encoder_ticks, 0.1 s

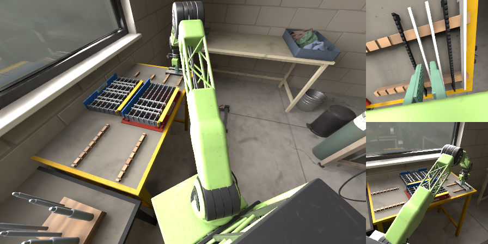R joints 17 52 72 0 56 -64, 997 -291 19, 0 0 -100, 73 -68 0, 15. Torso joints 559. Base. Camera 9 159 627, 58 -30 -76, -46 -89 0
2244,2640,2864,2046,2687,1319,15,559,0,0,2048

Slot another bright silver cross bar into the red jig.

2240,2649,2862,2047,2679,1325,15,559,0,0,2048
